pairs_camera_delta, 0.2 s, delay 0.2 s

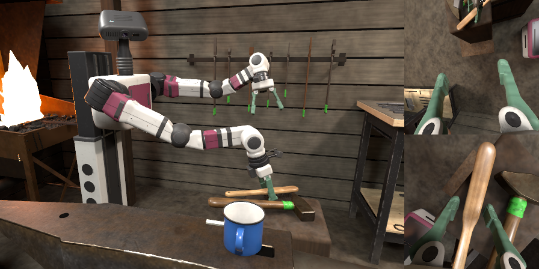R 233 204 933, 33 89 32, 18 27 -95, 50. L 269 -103 1101, 14 98 -13, -97 16 19, 100. Camera 1185, 0 -96 -27

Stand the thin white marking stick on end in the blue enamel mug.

R: position x=-14 y=-31 z=-22 rotation rx=+0.0 ry=+1.0 rz=+0.3 grip=-26
